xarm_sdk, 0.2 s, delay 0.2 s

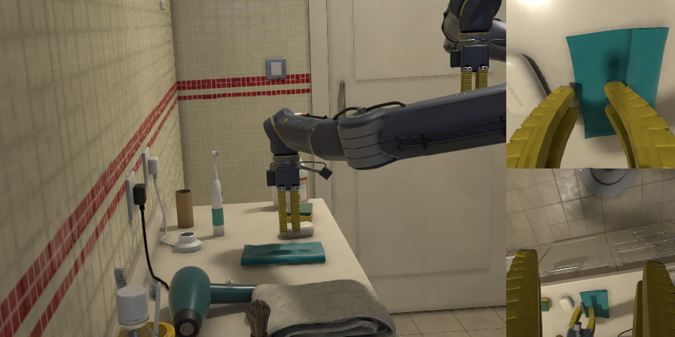R 365 0 305, 0 0 -100, -33 94 0, 110. L 744 152 44, -7 11 -99, -55 82 13, 35. Camera -31 1419 533, 55 -80 -22, -83 -56 -5
right.set_servo_cartesian([365.2, -0.1, 305.0, 179.9, -0.1, -160.8])
right.set_gripper_position(849)
left.set_servo_cartesian([744.1, 152.5, 44.4, 172.7, -0.1, -146.0])
left.set_gripper_position(268)

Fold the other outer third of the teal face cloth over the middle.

right.set_servo_cartesian([365.3, -0.1, 305.1, 179.9, 0.0, -160.8])
right.set_gripper_position(850)
left.set_servo_cartesian([769.4, 152.2, 28.4, 173.1, 0.0, -146.3])
left.set_gripper_position(261)
